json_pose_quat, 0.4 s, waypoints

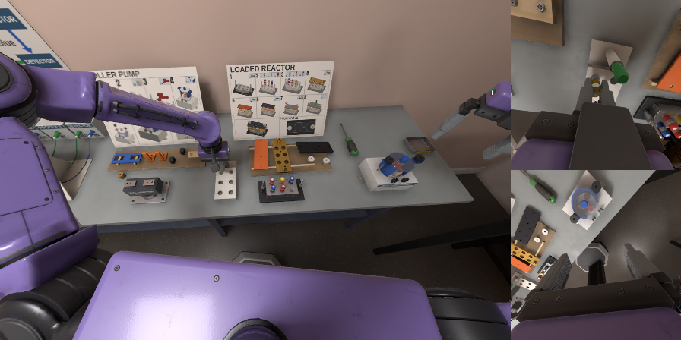R 425 -452 311, 0 0 -100, -50 -87 0, 94. L 456 172 66, 0 0 -100, 14 -99 0, 16. Base. Head 5 59. Camera 119 6 620, 52 5 -85, 9 -100 0
{"right": {"position": [0.425, -0.452, 0.311], "rotation": [0.000, -0.966, 0.257, 0.002], "gripper": 0.094}, "left": {"position": [0.456, 0.172, 0.066], "rotation": [0.000, 0.997, 0.072, 0.001], "gripper": 0.016}, "base": [0.000, 0.000, 0.000], "head": [0.088, 1.023]}

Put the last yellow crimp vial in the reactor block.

{"right": {"position": [0.424, -0.453, 0.311]}, "left": {"position": [0.453, 0.158, 0.157], "rotation": [0.000, 0.997, 0.072, 0.000], "gripper": 0.012}}
